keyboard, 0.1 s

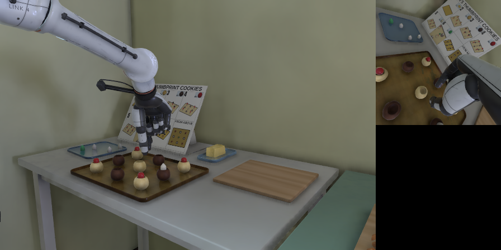R -135 253 939, 0 100 -1, 10 1 99, 14, tips 21 41 176, 22 92 178, 9 62 99, -14 56 87, -31 56 79. Base. Camera 343, 0 19 98, 100 1 0

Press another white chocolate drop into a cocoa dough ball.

> a15 w18 e2 middle 0 -1 1
